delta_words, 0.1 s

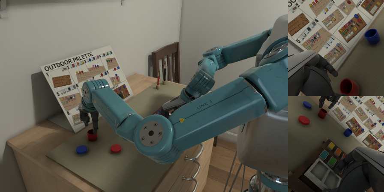R 109 497 712, 4 100 -8, -84 8 54, 25, tips 16 18 124, 16 71 125, 7 45 63. L -204 485 694, 0 100 0, 67 0 -75, 30, tips 15 -15 124, 15 -78 125, 7 -43 74. Base. Camera 554, 0 45 89, 100 0 0

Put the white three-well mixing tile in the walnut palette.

R right 2 down 7 near 7 tipaway 0 close 15t501518496i502483495m500500500 L right 0 open 1t500500500i500500500m500500500
